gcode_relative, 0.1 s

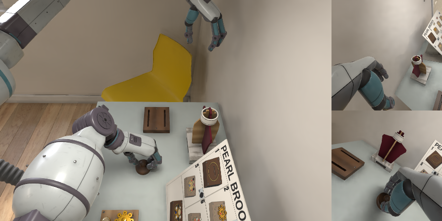R 630 208 41, 0 0 -100, 95 31 0, 29, tips 22 33 153, 30 83 154, 6 82 154. L 731 570 324, 0 0 -100, -98 20 0, 62, tips 21 -16 153, 30 -99 155, 6 -100 155. Camera 800 -136 710, -18 66 -73, 96 29 2

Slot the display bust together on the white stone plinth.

T1 G91 G1 X0.0 Y0.0 Z0.0 A0.0 B0.0 C0.0 S21.0
T1 M100 (thumb) 0.1 2.0 0.0
T1 M100 (index) 0.0 -1.4 0.0
T1 M100 (middle) 0.0 -1.7 0.0
T2 G91 G1 X0.0 Y0.0 Z0.0 A0.0 B0.0 C0.0 S62.8
